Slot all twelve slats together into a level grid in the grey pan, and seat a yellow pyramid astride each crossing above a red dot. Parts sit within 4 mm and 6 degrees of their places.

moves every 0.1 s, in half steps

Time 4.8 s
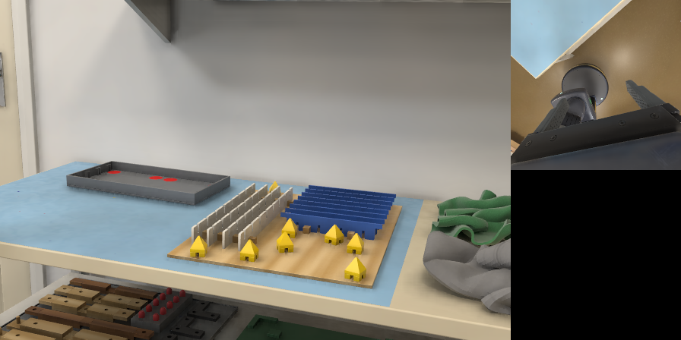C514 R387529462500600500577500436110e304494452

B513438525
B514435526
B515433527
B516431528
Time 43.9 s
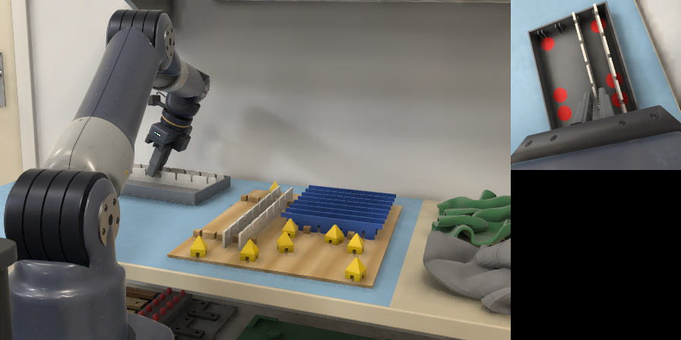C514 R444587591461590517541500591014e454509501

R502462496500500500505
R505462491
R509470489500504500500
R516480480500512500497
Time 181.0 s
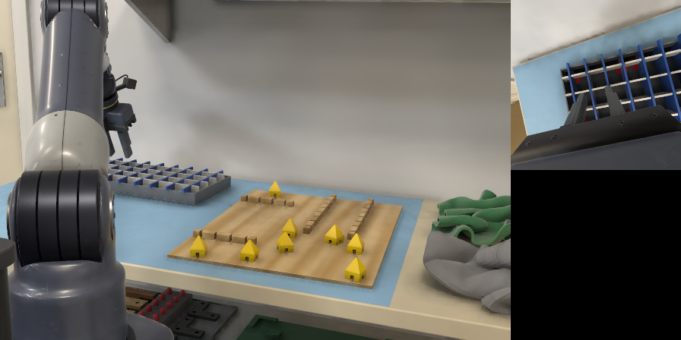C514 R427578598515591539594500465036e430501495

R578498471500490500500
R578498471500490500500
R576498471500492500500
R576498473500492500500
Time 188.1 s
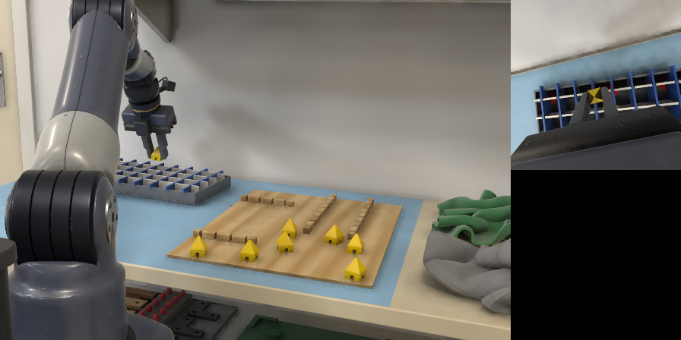C514 R444579602512591540595500470024e440503497

R431498532502508500500
R432500530500508500500
R432500530500508500500
R436498530502508500500
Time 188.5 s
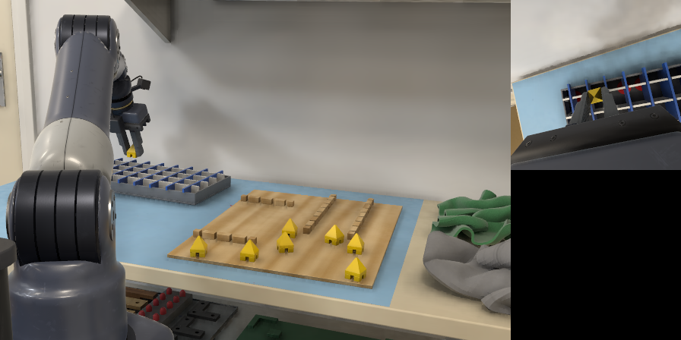C514 R429579610515591539593500464024e432513504

R446498525502508500500
R458498520500506500500
R473504513
R482510506
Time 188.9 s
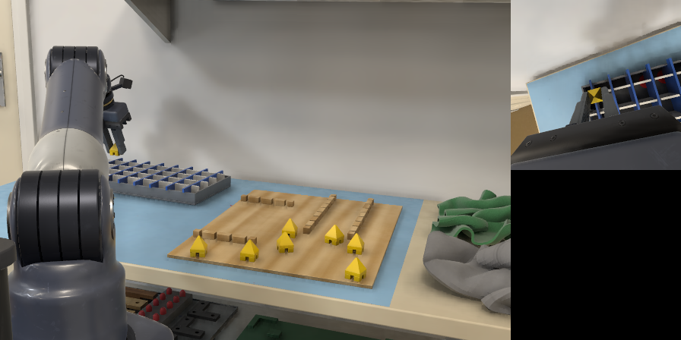C514 R419580615517591538592500460024e426525509

R492512501
R498514498500502500500
R502508498
hold
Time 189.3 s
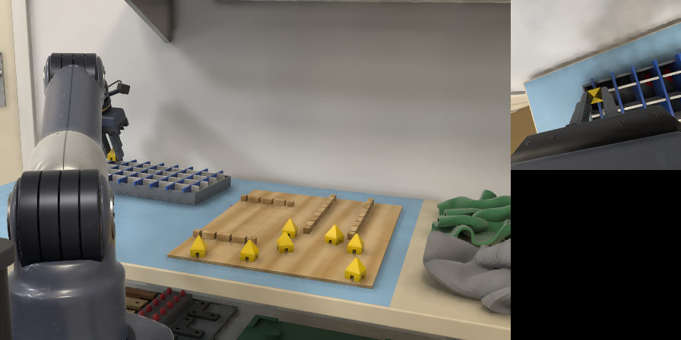C514 R418583615517591538591500459024e425527510

hold
hold
R500498500
R500498502
hold
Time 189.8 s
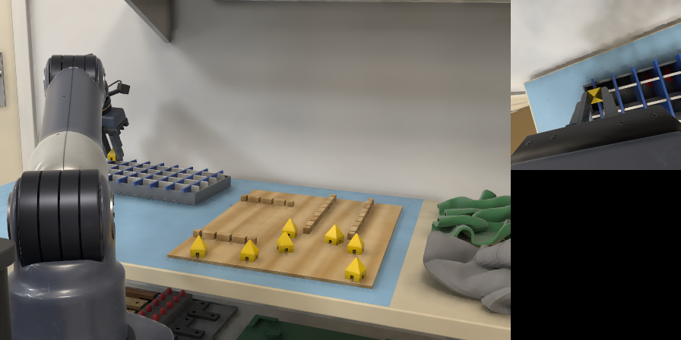C514 R418583615517591538591500459024e425528510

R500498498
hold
R500500498
hold
R502502498
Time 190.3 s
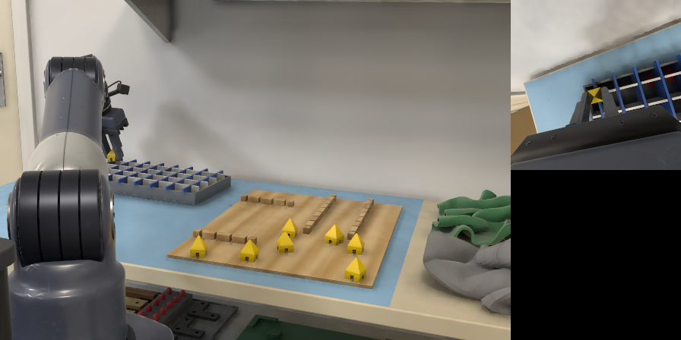C514 R417583616517591538591500459024e425529510

R502502498
hold
hold
hold
R500502498
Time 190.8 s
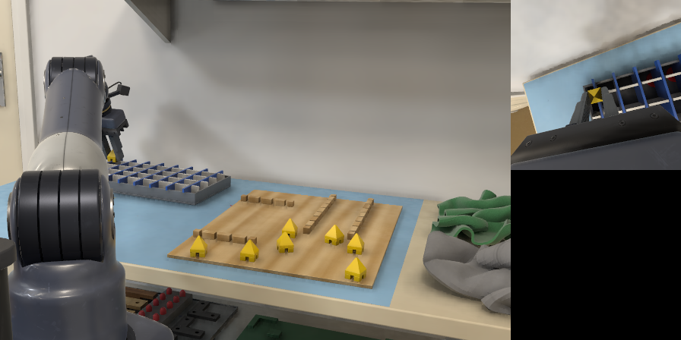C514 R418584616517591538591500459024e425529510

hold
R502504498
R502502496
R502504496
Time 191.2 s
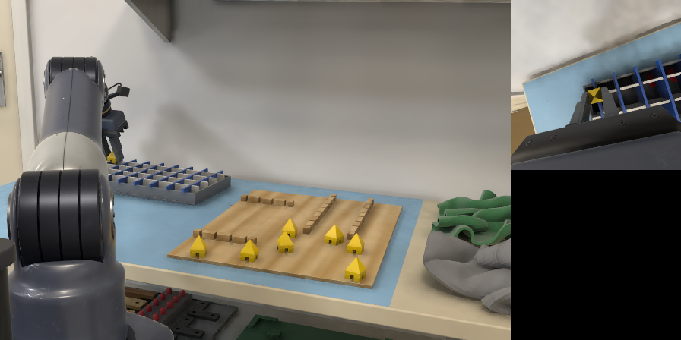C514 R417584616517591539591500459024e425528510

R502506498
hold
hold
R502506496500500500515
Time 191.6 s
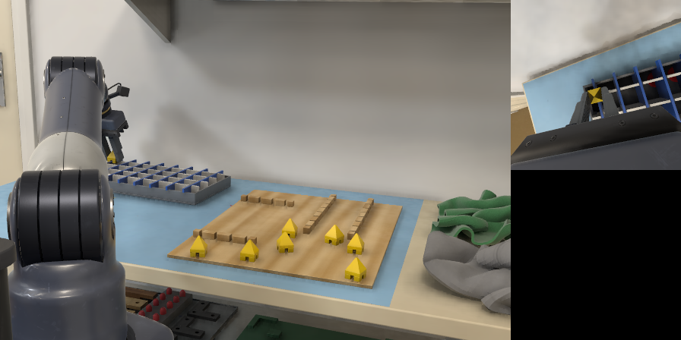C514 R418584616517590539591500459024e425529510

R502506496500500500506
hold
hold
hold
hold
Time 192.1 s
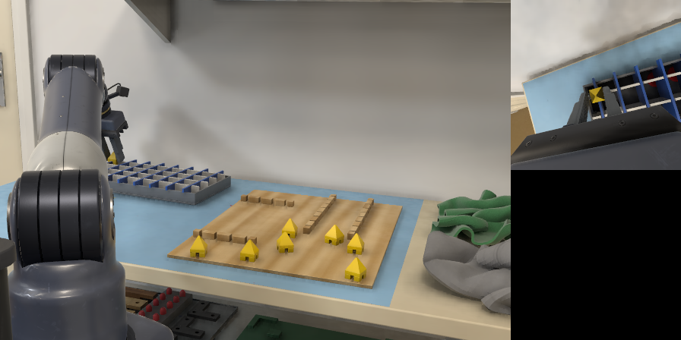C514 R417584616518590539591500459030e425528510

R501496494
R499486490
R497470486
R494462482
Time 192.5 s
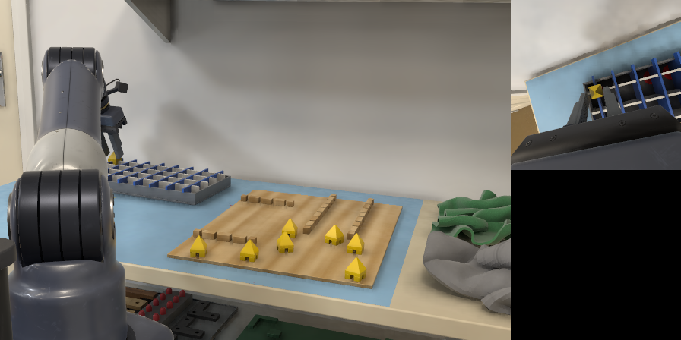C514 R417581614518590539591500459030e425525508

R494462480
R500464478500500500506
R515472468
R532484459500498502500
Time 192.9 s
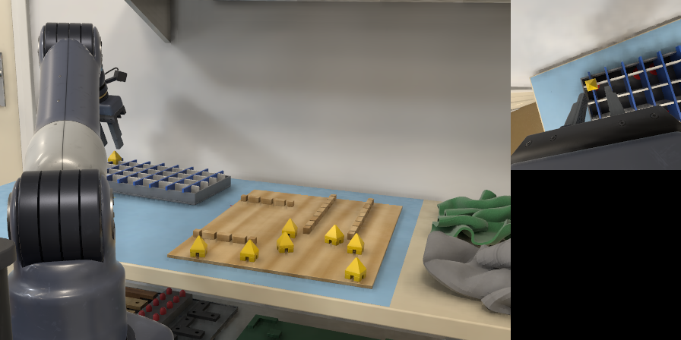C514 R419575608517590539592500460036e425515504

R546492452
R553498445498498500500
R555500441
R557500439500498500500
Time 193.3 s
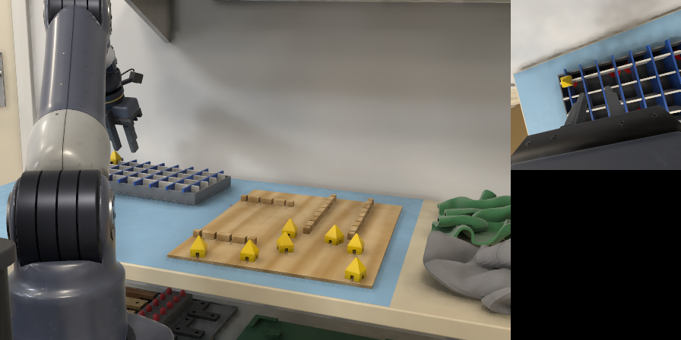C514 R430574596516591539592500461036e432500494

R557500441500498500500
R555502441500498500500
R555502441500498500500
R555498441500498500500
